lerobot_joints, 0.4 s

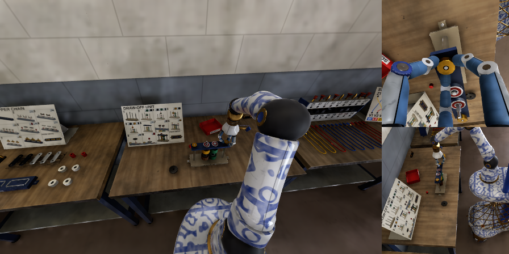R joints 27 25 16 100 -8 56 -145, 505 -110 1038, -1 1 -100, -74 67 1, 25, tips 0 -20 147, 19 10 147, -17 10 147. Torso joints 592. Base. Camera 23 145 1622, 73 -6 -68, -8 -100 0
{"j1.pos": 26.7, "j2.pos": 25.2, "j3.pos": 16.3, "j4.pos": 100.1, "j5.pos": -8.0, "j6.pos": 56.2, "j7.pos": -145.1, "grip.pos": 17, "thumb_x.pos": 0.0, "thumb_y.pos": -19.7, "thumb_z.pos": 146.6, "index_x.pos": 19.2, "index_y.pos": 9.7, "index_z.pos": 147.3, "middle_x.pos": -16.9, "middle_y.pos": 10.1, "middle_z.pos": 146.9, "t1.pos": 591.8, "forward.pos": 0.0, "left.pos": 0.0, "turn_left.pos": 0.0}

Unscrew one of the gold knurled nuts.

{"j1.pos": 22.0, "j2.pos": 24.4, "j3.pos": 9.9, "j4.pos": 100.7, "j5.pos": -4.5, "j6.pos": 55.5, "j7.pos": -116.5, "grip.pos": 22, "thumb_x.pos": 0.0, "thumb_y.pos": -24.7, "thumb_z.pos": 146.3, "index_x.pos": 23.3, "index_y.pos": 12.8, "index_z.pos": 146.9, "middle_x.pos": -21.4, "middle_y.pos": 13.0, "middle_z.pos": 146.7, "t1.pos": 591.7, "forward.pos": 0.2, "left.pos": 0.1, "turn_left.pos": 0.0}
